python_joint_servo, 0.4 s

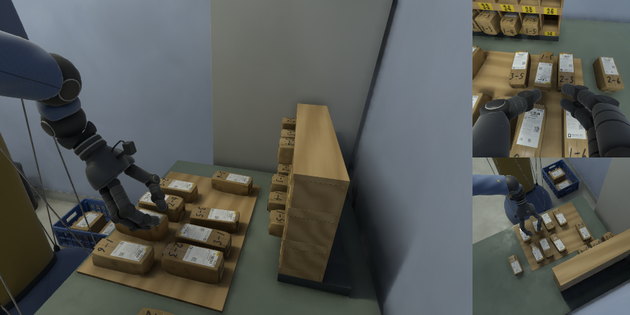R joints 86 40 -120 122 -51 -59 -108, 713 -179 120, 64 -2 -77, -4 -100 0, 36, tips 0 -30 177, 15 28 178, -15 28 178. Torso joints 851. Base. Camera 972 -593 503, -15 87 -47, 98 18 2
arm.servo_j([1.494, 0.706, -2.087, 2.136, -0.893, -1.027, -1.885])
arm.gripper.move(0.036)
arm.move_thumb(0.000, -0.030, 0.177)
arm.move_index(0.015, 0.028, 0.178)
arm.move_middle(-0.015, 0.028, 0.178)
torso.move(0.851)
base.move(0.000, 0.000, 0.000)

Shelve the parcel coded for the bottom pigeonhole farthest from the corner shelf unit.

arm.servo_j([1.447, 0.800, -2.142, 2.250, -0.821, -1.128, -1.950])
arm.gripper.move(0.051)
arm.move_thumb(0.000, -0.036, 0.177)
arm.move_index(0.015, 0.035, 0.178)
arm.move_middle(-0.015, 0.035, 0.178)
